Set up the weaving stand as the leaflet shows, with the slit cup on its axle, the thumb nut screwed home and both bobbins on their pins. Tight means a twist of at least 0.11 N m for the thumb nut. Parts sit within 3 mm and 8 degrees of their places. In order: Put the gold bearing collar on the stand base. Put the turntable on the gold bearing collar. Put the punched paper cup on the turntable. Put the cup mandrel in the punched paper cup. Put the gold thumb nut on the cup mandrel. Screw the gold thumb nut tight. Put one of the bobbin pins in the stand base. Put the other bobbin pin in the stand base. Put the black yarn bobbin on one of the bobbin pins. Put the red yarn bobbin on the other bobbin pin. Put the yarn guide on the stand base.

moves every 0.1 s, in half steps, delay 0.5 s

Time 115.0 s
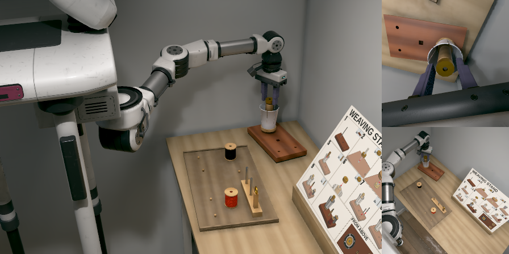C530 R563711661500600500424500566040e480653626

R500500500500502500508
R500500500500500500500
R500500500500500500497
hold
hold
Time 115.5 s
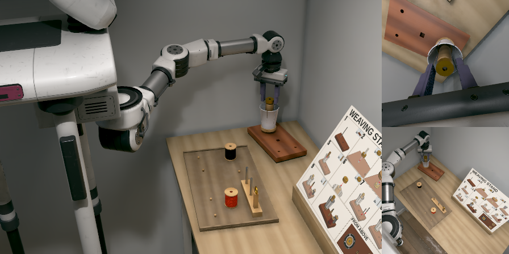C530 R563711661500600500412500548040e480653626

hold
R500500500500500500497
hold
R500500500500500500497
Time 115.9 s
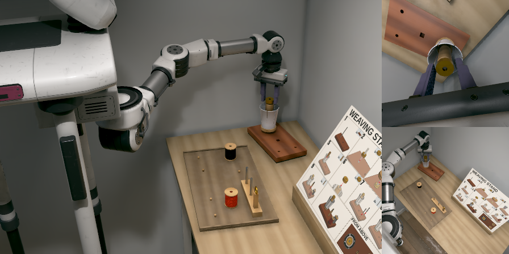C530 R563711661500600500413500549038e480653626

hold
hold
R500500500500502500496
R500500500500522500508
